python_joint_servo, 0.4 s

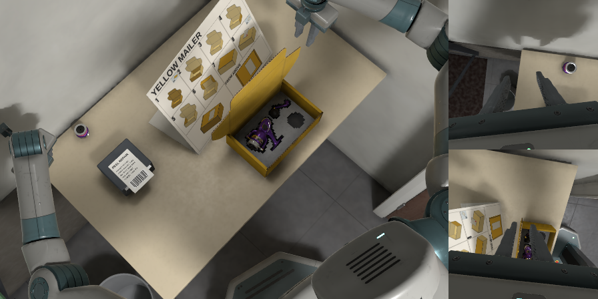R joints 72 47 -72 83 77 -93 -71, 676 -369 1077, 0 0 -100, -97 -26 0, 30. L joints 54 35 -48 63 45 -82 49, 770 425 958, 22 13 -97, 52 -85 0, 60. Torso joints 904. Base. Camera 138 189 2368, 27 -15 -95, -51 -86 -1
right.servo_j([1.253, 0.817, -1.259, 1.448, 1.349, -1.618, -1.242])
right.gripper.move(0.030)
left.servo_j([0.935, 0.608, -0.846, 1.107, 0.778, -1.424, 0.861])
left.gripper.move(0.060)
torso.move(0.904)
base.move(0.000, 0.000, 0.000)

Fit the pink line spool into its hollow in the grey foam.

right.servo_j([1.289, 0.684, -1.270, 1.281, 1.330, -1.619, -1.358])
left.servo_j([0.934, 0.609, -0.846, 1.109, 0.778, -1.425, 0.862])
base.move(-0.011, 0.018, -0.065)
